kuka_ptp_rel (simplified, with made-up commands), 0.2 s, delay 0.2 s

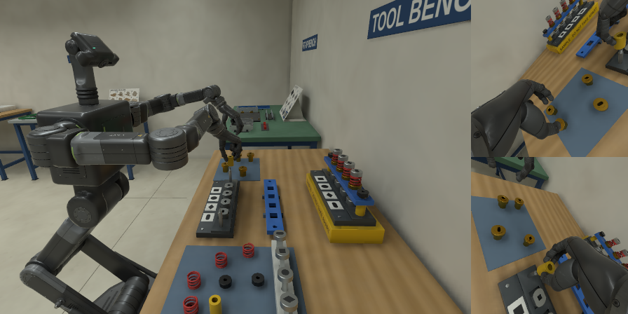R joints 91 3 -85 88 60 -70 52, 471 158 980, -2 2 -100, 80 60 0, 18, tips 15 30 124, 24 63 125, 6 64 125, -10 43 56, -22 42 51. L joints 86 85 -71 105 90 -64 4, 456 418 1022, 0 0 -100, -96 29 0, 45, tips 15 -17 125, 24 -77 126, 6 -77 125, -10 -40 66, -21 -39 59. Torso joints 280. Base. Camera 591 -853 1359, -9 93 -35, 100 8 -4

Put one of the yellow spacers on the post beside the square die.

R: PTP_REL {A1 -0.03, A2 0.09, A3 -1.35, A4 0.25, A5 -0.32, A6 1.10, A7 0.87}
R: GRIP(3.8)
L: PTP_REL {A1 0.05, A2 0.01, A3 0.03, A4 0.01, A5 0.02, A6 -0.06, A7 0.00}
L: GRIP(45.6)
